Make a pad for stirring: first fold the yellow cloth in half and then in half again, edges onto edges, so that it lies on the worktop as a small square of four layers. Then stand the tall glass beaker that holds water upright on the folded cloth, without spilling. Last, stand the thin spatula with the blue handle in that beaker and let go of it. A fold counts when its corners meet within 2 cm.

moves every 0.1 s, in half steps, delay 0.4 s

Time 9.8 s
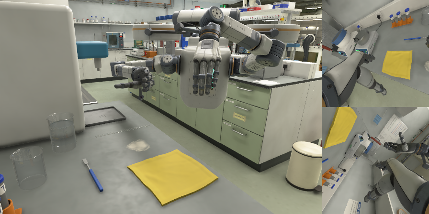C518 R475542431450499413587493450096t515488623i521606624m504606625r487607622l472604602e443544543 L531536412500600500524500597096t515512623i521394624m504394625r487393622l472396602e599515450

R520524475514520467500t500513501i500487501m500488500r500489500 L521502504498516501500t500487501i500513501m500512500r500512500
R524530468518526458500t500512500i500489500m500488500r500489500l501493503 L528502505498522501500t500488500i500511500m500512500r500512500l501507503
R524532466522528453500t500512500i500489500m500488500r500488500l501491503 L533502507498526501500t500488500i500511500m500512500r500512500l501509503
R525534463524530452500t500512500i500490500m500488500r500488500l501490502 L539504508500530500500t500488500i500510500m500512500r500512500l501510502
R527536462523530451500t500501500i500501500m500499500r500494500l500492501e540532404 L542504509500532500500t500488500i500511500m500512500r500512500l500514501
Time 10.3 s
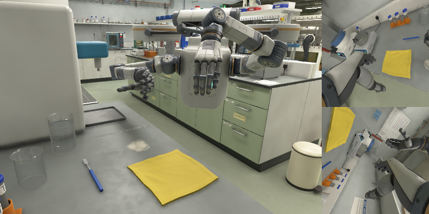C518 R476544430446506416583488446086t515496624i521597626m504598625r488598622l472598605e443547538 L532536412500600500527500596086t515504624i521403626m504402625r488402622l472402605e601516450

R527534462521530452500t500509500i500496500m500498500r500495500l500493500 L542504509498534501500t500489500i500511500m500511500r500511500l500511500
R526532460523532451500t500503500i500496500m500495500r500496500l500497500 L540502510498534501500t500498500i500502500m500501500r500505500l500506500
R525532459523530451500i500496500m500495500l500497500 L539504508500532500500t501487498i500507499m500504499r500504500l500504500
R523530460521530452500m500499500 L539504508500530500500t500497500i500502500m500502500
R525530459520530450500t501513498i500493499m500498499 L537504509500530500500t500492499i500507499m500504500
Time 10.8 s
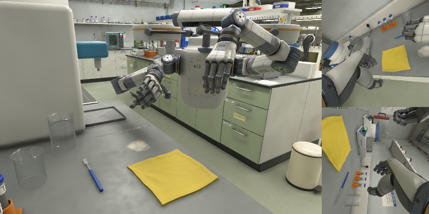C518 R483556420439552440552469420058t515511625i521584626m504583625r488582622l473584609e451559513 L542537414499600499554502584048t515485625i521422626m504422625r488422622l473419610e614520450

R525530459521530452500t500500499i500499500m500499500 L532502508498526501500t499503500i500500501
R525530459521530452500t500508499i500494499m500496499 L523502503498518501500t500502500i500499500
R523532460521530452500t499494501i500501500m500499500 L513500502500510500500i500498500
R523534460521530452500i500501500 L508502502502506499500
R523540464517524461500
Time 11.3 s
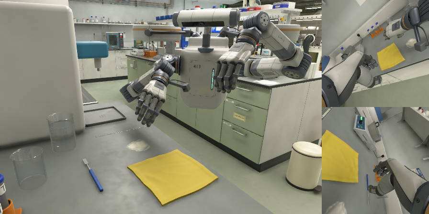C518 R491566410460587470511472404042t516521624i521577625m504579625r488578622l473580609e466563493 L553538417497600498576503564032t515476624i521429625m504427625r488427622l473425609e626526453

R524546468511518471500t500498500
R519548476506510485500
R515544482
R510526490
R503508498
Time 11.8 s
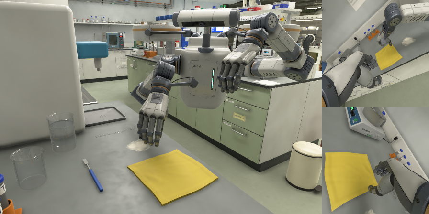C518 R499576400496600495478494403046t515516624i521577625m504577625r488578622l473580609e481561482 L555538417497600498581504558035t515478624i521428625m504428625r488427622l473425609e629528454

hold
R498500501
hold
hold
R496520505
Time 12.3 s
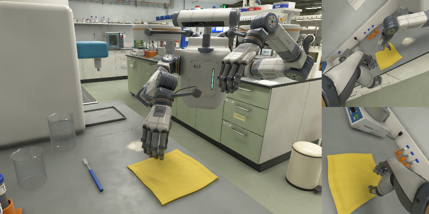C518 R502584397499600496475496403046t515516624i521577625m504577625r488578622l473580609e485564480 L555538417497600498581503559035t515478624i521428625m504428625r488427622l473425609e629528454

R494540506
R496544505
R499536503
R499522503
hold
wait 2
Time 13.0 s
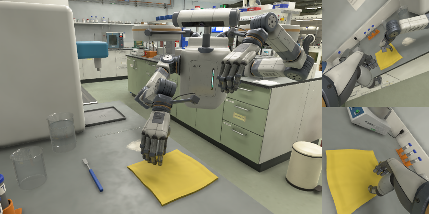C518 R501589398499600497475496403046t515516624i521577625m504577625r488578622l473580609e484567483 L555538417497600498581503559035t515478624i521428625m504428625r488427622l473425609e629528454

R502502499
R502506499
R502510499
R502510499
R500510500
R500510500
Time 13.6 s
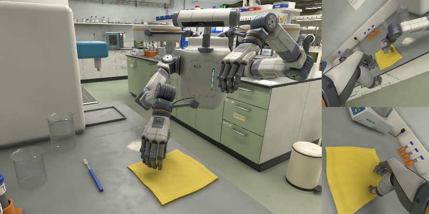C518 R501593398499600496475496403046t515516624i521577625m504577625r488578622l473580609e484569484 L555538417497600498581503559035t515478624i521428625m504428625r488427622l473425609e629528454

R500512500
R500514500
R500500500
hold
hold
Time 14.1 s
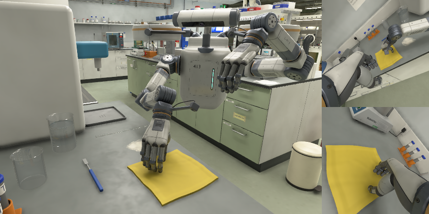C518 R501595398499600496475496403046t515516624i521577625m504577625r488578622l473580609e485570484 L555538417497600498581503559035t515478624i521428625m504428625r488427622l473425609e629528454

Rt501501500
hold
hold
R494502506
R485502515500496500500
R474502528500490500500
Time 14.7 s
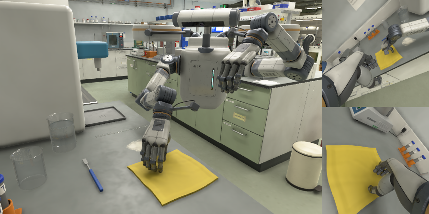C518 R501595398499600496475496403046t515516624i521577625m504577625r488578622l473580609e485570484 L555538417497600498581503559035t515478624i521428625m504428625r488427622l473425609e629528454

R462504539500486500500
R456504548500484500500t500499501
R454504549502484499500
R452506550502484499500t499498501
R453506551500484500500
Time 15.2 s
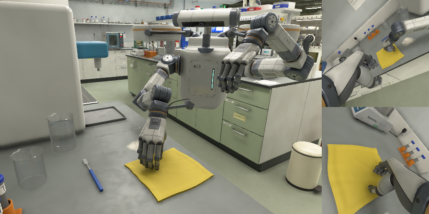C518 R497595402499600496480496402045t516517624i521577625m504577625r488578622l473580609e481571487 L555538417497600498581503559035t515478624i521428625m504428625r488427622l473425609e629528454

R451506552500482500500t498497500
R453506551502482499500
R453508551501482502500
R451506552501482502500t498497500
R454506549502484499500
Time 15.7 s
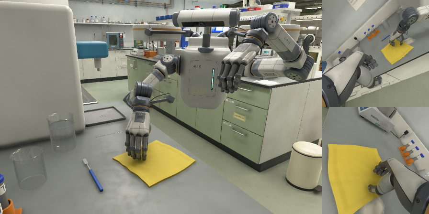C518 R485595416500600496495496400045t516518625i521577625m504577625r488578622l473580609e468574500 L555538417497600498581504559035t515478624i521428625m504428625r488427622l473425609e629528454

R458506544500486500500
R466506537500488500500
R475506525500490500500
R484506516
Rt499497499
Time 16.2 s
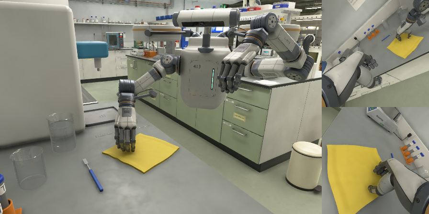C518 R473595429500600497511496401046t515517625i521577625m504577625r488578622l473580609e458573514 L555538417497600498581503559035t515478624i521428625m504428625r488427622l473425609e629528454

hold
hold
hold
R498488501t500504501i500495500m500496500r500495500l500496500 L487508505
R499472503t501505501 L474516510500502500500
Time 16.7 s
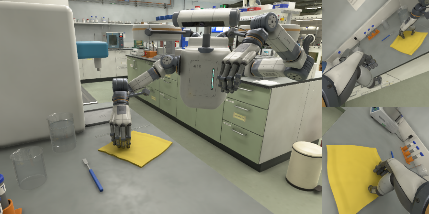C518 R468595434500600496516496401046t514516624i521577625m504577625r488578622l473580609e454571522 L555538417497600498581503559035t515478624i521428625m504428625r488427622l473425609e629528454

R501460511499502498500l500496500 L454528516500504500500
R505458525500506500500t501501500i500499500m500500501r500494500l500494500 L436538524500506500500
R508464548500512500500t501512498i500493499m500497500r500494500l500493500 L423548529500506500500
R512474567502518499500t500501500i500499500m500501500r500500499l500500499 L416550531500506500500
R513478573502518499500t500508498i500496499m500497499r500503500l500503500 L416552531500506500500
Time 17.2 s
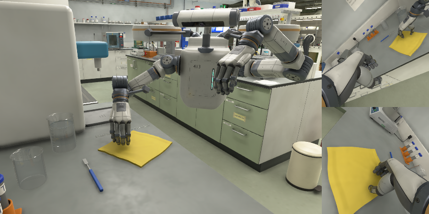C518 R468592435500600497516497401040t515519624i521573625m504574625r488574622l473577609e454570521 L551541419497600498582503558035t515478624i521428625m504428625r488427622l473425609e628528453

R512482567502518499500t500496501i500503501m499500500 L416552531499506503500
R508488551502514499500m500499500 L417550532499506503500e446512489
R504492532502508499500t500495501 L417550532500506500500
R502496515i500501500 L416554531500506500500
L422558528501506502500
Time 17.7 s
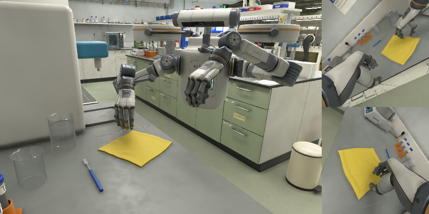C518 R471583450500600496503496400030t515526623i521569625m504572625r488572621l472574609e449565532 L530554427498600498585503553035t515478624i521428625m504428625r488427622l473425609e616533449

R500500500500500500500 L439562522501504502500
L457566517500504500500
L478560510
L491550505
L498528501
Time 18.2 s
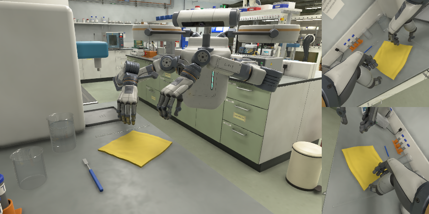C518 R472582456500600497497497400036t515521624i521572626m504572625r488573622l472575609e447562539 L510567434497600499587503549035t515478624i521428625m504428625r488427622l473425609e599538447

hold
hold
hold
hold
hold
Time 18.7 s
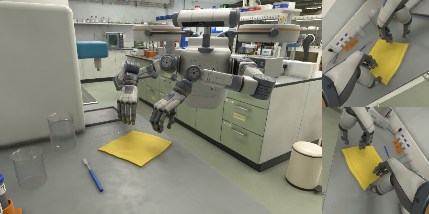C518 R472582456500600497497497400036t515521624i521572626m504572625r488573622l472575609e447562539 L503582437497600499588503547035t515478624i521428625m504428625r488427622l473425609e594545447

hold
L501500497
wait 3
R503518501500502500500 L501518502
R506536503 L502536503498500501500
R508542502 L504546503
R505540502498502501500 L503546501
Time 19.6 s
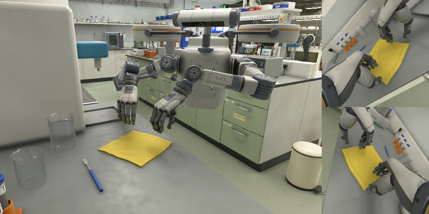C518 R472582456500600497497497400036t515521624i521572626m504572625r488573622l472575609e447562539 L503582437497600499588503547035t515478624i521428625m504428625r488427622l473425609e594545447

R503538501 L501542502e504516503
R502530499 L500532500
R500518500 L500518500
hold
hold
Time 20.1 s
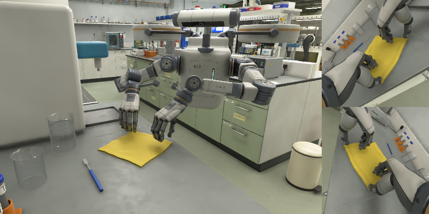C518 R473591457500600497496497400036t515521624i521572626m504572625r488573622l472575609e449565542 L504592437497600498588504547035t515478624i521428625m504428625r488427622l473425609e596550448

R500500500
hold
R500504500 L500502500
R500506500 L500506500
R500506500 L500508500
R500506500 L500506500
L500504500
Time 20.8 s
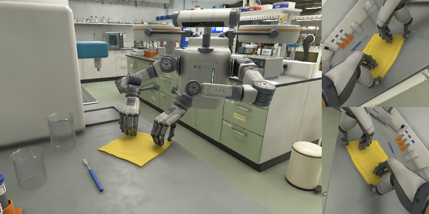C518 R473595456500600496496496400036t515521624i521572626m504572625r488573622l472575609e449566543 L504595437497600498588504547035t515478624i521428625m504428625r488427622l473425609e596552448

Lt500501501
hold
Rm500501500
Rt500505500i500494499m500496500r500495500l500496500 Lt500496500i500504500m500505500r500505500l500504500
R500504500i500494500 L502506499t500495500
R498506501m500496500r500494500l500496500 Lt500495500i500504500m500505500r500505500l500504500
R497506502t500504500i500496500m500496500r500494500l500495500 L503508496t500495500i500505500m500505500r500505500l500505500
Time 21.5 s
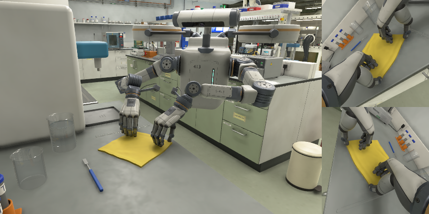C518 R473596456500600496496496400036t515521624i521572626m504572625r488573622l472575609e449567543 L504596437497600498588504547035t515478624i521428625m504428625r488427622l473425609e596552448

Ri500494500m500496500r500495500l500495500 L504508495t500495500m500505500r500505500l500505500
R495506503t500503500m500496500r500494500l500495500 Lt500495500i500505500m500505500r500505500l500505500
Rt500504500i500494500m500496500r500494500l500494500 L505508497t500496500i500505500m500505500r500505500l500505500
R495508503i500493499m500496500r500494500l500494500 L505508497t500496500i500505500m500505500r500505500l500506500
R495508503502500499500t500504500i500493499m500496500r500494500l500494500 L504508495t500496500i500505500m500505500r500505500l500506500
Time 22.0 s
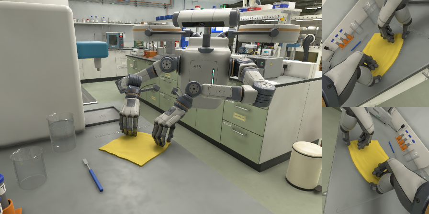C518 R473596457500600496496496400025t515527624i521566626m504567625r488565622l472569609e449566544 L504596437497600498588504547024t515472625i521433625m504434625r488434622l472431609e596552448

Rt500504500i500493499m500496500r500494500l500494500 L504508495t499496500i500506500m500506500r500505500l500506500
R495508503m500496500r500494500l500494500 L504510495t499496500i500506500m500506500r500505500l500506500
Rt499504500i499494499m500496500r500494500l501494500 L507510496t499495500i500507499m500506499r500506500l500506500
R493508504t499504500i499498499m500496500r500494499l501494500 Lt500495500i500508499m500506499r500506500l500506500
Rt499504500m500496500r500495499l500494500 L507510496t500495500i499509499m500506499r500506500l500506500
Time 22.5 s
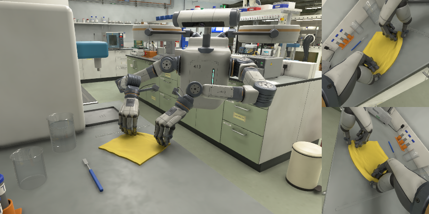C518 R472596457500600496496496400014t516531624i522560626m504561625r488557622l472561609e449566545 L505596437496600498588504547012t516466624i521439626m504441626r488441622l472439610e597552448

Rt500504500m500495500l500495500 Lt499494500i499503499m500506500r500505500l501505500
Rt500505500m500495500 Lt499493499i499503498m500506499
Rt500505500i500499500m500499500 Lt499492499i500502498m500502499
R497510502t499506500 Lt500490496i500510497m500505497
Rt499507499 Lt502477490i499515494m501509495
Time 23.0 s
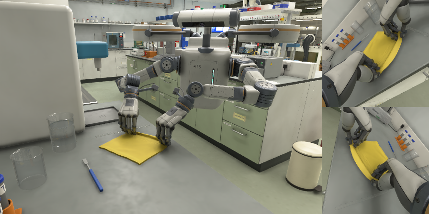C518 R472596457501600495496495400006t515537624i521558626m504557625r487548621l472551610e449565545 L505596436496600498588505547001t516461625i522444627m504447626r487450622l472449610e597553448

Rt500508498i500495499m500497499r500503500l500503500 Lt503466483i498520491m501513494
Rt501520492i499488496m500493497 Lt504465481i497519490m501513493
R496508500t503531484i499482492m500489495 L504508495t504467482
R493492495t504535481i498480491m500488494 L501494490
R487474489505500502500 L496478484501498497500
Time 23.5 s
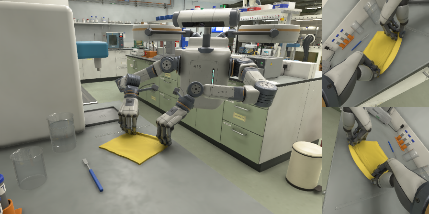C518 R472596457500600495496495400003t516540625i521559626m504557626r487547621l472549610e449565545 L505596436496600498588505547000t516458625i522451625m504447627r487453622l473451610e598553448

R482460480 L488462479t506474485m502508496
R481456474503500501500 L484456475i497519491
R478462469504500500500 L480462468
R472468463504500500500m502489495 L477470463m500509495
R469480458504500500500 L475480459t502497499i498505498m499501499r500496500l500498500
